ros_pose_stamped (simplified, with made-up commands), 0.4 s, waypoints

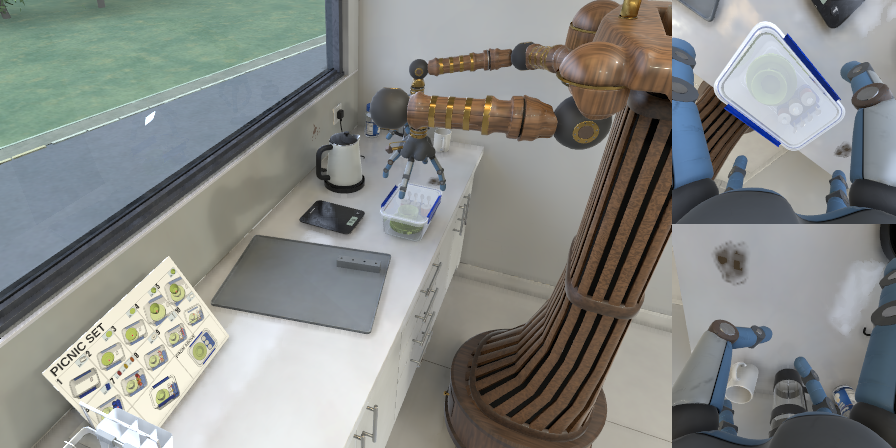R 695 -539 168, -1 2 -100, 85 -53 -2, 53, tips 0 -37 179, 146 0 158, 0 36 179, -146 0 157. L 559 -92 193, 1 0 -100, 100 -1 1, 195, tips 0 109 179, 138 0 164, 0 -109 179, -138 0 164. Base. Camera 151 1445 1102, 35 -74 -57, -91 -42 -2
right_pose: {position: {x: 0.6946, y: -0.5389, z: 0.1683}, orientation: {x: -0.875, y: -0.484, z: 0.001, w: 0.011}}
right_gripper: {position: 0.0532}
right_thumb: {thumb_x: 0.0000, thumb_y: -0.0368, thumb_z: 0.1788}
right_index: {index_x: 0.1456, index_y: 0.0001, index_z: 0.1578}
right_middle: {middle_x: 0.0004, middle_y: 0.0360, middle_z: 0.1791}
right_ring: {ring_x: -0.1460, ring_y: 0.0000, ring_z: 0.1574}
left_pose: {position: {x: 0.5591, y: -0.0916, z: 0.1931}, orientation: {x: 0.712, y: 0.703, z: 0.003, w: 0.005}}
left_gripper: {position: 0.1954}
left_thumb: {thumb_x: 0.0000, thumb_y: 0.1090, thumb_z: 0.1791}
left_index: {index_x: 0.1380, index_y: -0.0001, index_z: 0.1637}
left_middle: {middle_x: 0.0002, middle_y: -0.1088, middle_z: 0.1792}
left_ring: {ring_x: -0.1385, ring_y: 0.0001, ring_z: 0.1642}
base: {forward: 0.0000, left: 0.0000, turn_left: 0.000}

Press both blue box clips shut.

right_pose: {position: {x: 0.6948, y: -0.5388, z: 0.1681}, orientation: {x: -0.875, y: -0.484, z: 0.001, w: 0.011}}
right_gripper: {position: 0.0533}
right_thumb: {thumb_x: 0.0000, thumb_y: -0.0371, thumb_z: 0.1788}
right_index: {index_x: 0.1463, index_y: 0.0001, index_z: 0.1579}
right_middle: {middle_x: 0.0004, middle_y: 0.0364, middle_z: 0.1793}
right_ring: {ring_x: -0.1463, ring_y: -0.0001, ring_z: 0.1571}
left_pose: {position: {x: 0.5586, y: -0.0918, z: 0.2216}, orientation: {x: 0.712, y: 0.702, z: -0.004, w: -0.003}}
left_gripper: {position: 0.1948}
left_thumb: {thumb_x: 0.0000, thumb_y: 0.1089, thumb_z: 0.1793}
left_index: {index_x: 0.1461, index_y: -0.0001, index_z: 0.1574}
left_middle: {middle_x: 0.0002, middle_y: -0.1095, middle_z: 0.1785}
left_ring: {ring_x: -0.1449, ring_y: 0.0001, ring_z: 0.1590}
base: {forward: 0.0000, left: 0.0004, turn_left: -0.001}
